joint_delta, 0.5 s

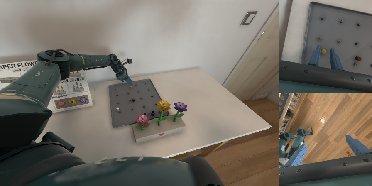R joints 121 1 82 108 59 87 70, 230 -542 1149, 0 0 -100, 0 -100 0, 110. L joints 83 46 -109 52 -50 51 -64, 617 354 878, 29 -40 -87, -80 -59 0, 26. Torso joints 426. Base. Head 26 44. Camera 103 36 1358, 65 31 -70, 44 -90 0

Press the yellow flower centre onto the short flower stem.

L489495503493501492495500 B500500500 E500500
